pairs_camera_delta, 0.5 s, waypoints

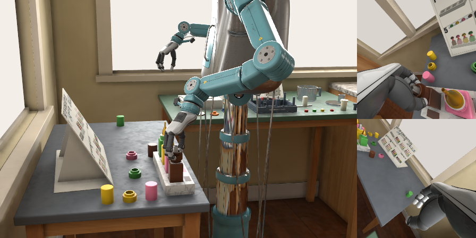R -58 -261 2120, -1 97 26, -87 12 -48, 35, tips 16 22 124, 21 72 126, 4 72 125. L -11 112 1330, -1 97 26, 57 -21 79, 35, tips 15 -20 124, 21 -70 125, 4 -70 125. Base. Camera 588, 1 -96 -26

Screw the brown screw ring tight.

R: position x=+0 y=+0 z=+0 rotation rx=+0.0 ry=+0.1 rz=+0.1 grip=+1 thumb thumb_x=+0 thumb_y=-1 thumb_z=+0 | L: position x=+0 y=+0 z=+2 rotation rx=-0.2 ry=+55.6 rz=+14.9 grip=-15 thumb thumb_x=+2 thumb_y=-28 thumb_z=-8 index index_x=-1 index_y=+18 index_z=-6 middle middle_x=+1 middle_y=+8 middle_z=-3
